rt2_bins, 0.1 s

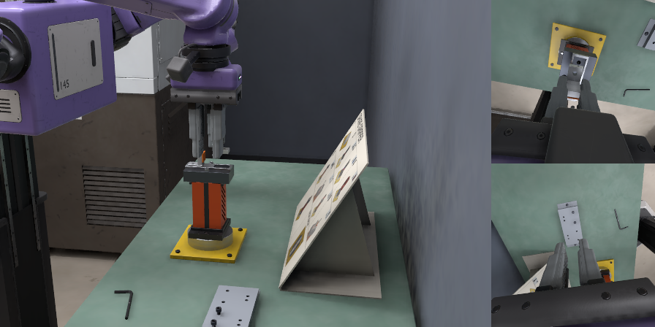R 540 -330 332, 0 0 -100, -99 -12 0, 19. L 433 16 242, 0 1 -100, 15 -99 -1, 19. Base. Camera 838 -1147 593, -27 91 -31, 96 28 0

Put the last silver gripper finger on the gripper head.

0 128 128 128 128 128 128 204 127 128 127 128 128 128 255 128 128 128
